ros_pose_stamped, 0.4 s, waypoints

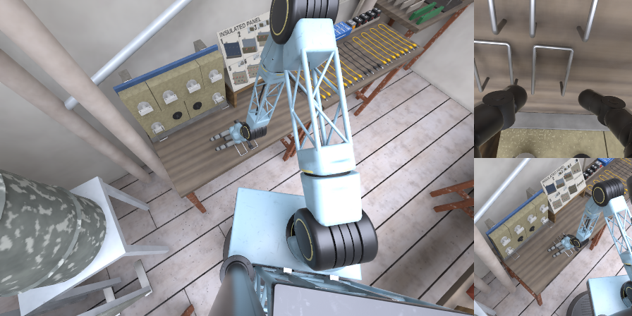R 582 318 66, 40 42 -82, -70 72 2, 53, tips 0 -39 176, 30 124 157, 0 37 178, -30 125 157. Base. Camera 0 212 1014, 41 6 -91, 14 -99 0
pose: {position: {x: 0.5818, y: 0.3179, z: 0.0663}, orientation: {x: -0.356, y: 0.884, z: 0.125, w: 0.277}}
gripper: {position: 0.0530}
thumb: {thumb_x: 0.0000, thumb_y: -0.0393, thumb_z: 0.1757}
index: {index_x: 0.0303, index_y: 0.1245, index_z: 0.1566}
middle: {middle_x: 0.0000, middle_y: 0.0371, middle_z: 0.1778}
ring: {ring_x: -0.0303, ring_y: 0.1245, ring_z: 0.1567}
base: {forward: 0.0000, left: 0.0000, turn_left: 0.000}

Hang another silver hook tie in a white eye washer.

pose: {position: {x: 0.5997, y: 0.3317, z: 0.0357}, orientation: {x: -0.360, y: 0.882, z: 0.127, w: 0.276}}
gripper: {position: 0.0533}
thumb: {thumb_x: 0.0000, thumb_y: -0.0394, thumb_z: 0.1757}
middle: {middle_x: 0.0000, middle_y: 0.0367, middle_z: 0.1779}
base: {forward: 0.0001, left: 0.0000, turn_left: 0.000}
